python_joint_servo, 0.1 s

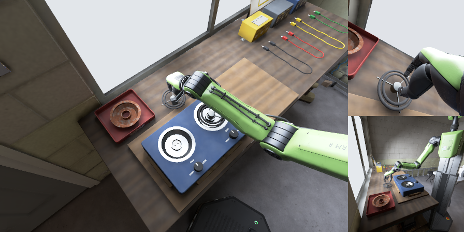R joints 21 20 81 -63 28, 613 -357 82, 11 -5 -99, 87 -47 12, 17, tips 15 24 124, 16 69 125, 6 43 75, -10 40 66. Torso joints 792. Base. Camera 372 13 696, 26 -40 -88, -85 -52 -2
arm.servo_j([0.364, 0.350, 1.419, -1.093, 0.487])
arm.gripper.move(0.017)
arm.move_thumb(0.015, 0.024, 0.124)
arm.move_index(0.016, 0.069, 0.125)
arm.move_middle(0.006, 0.043, 0.075)
arm.move_ring(-0.010, 0.040, 0.066)
torso.move(0.792)
base.move(0.000, 0.000, 0.000)

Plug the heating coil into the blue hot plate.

arm.servo_j([0.356, 0.345, 1.377, -1.029, 0.476])
arm.move_index(0.015, 0.069, 0.125)
arm.move_middle(0.006, 0.044, 0.074)
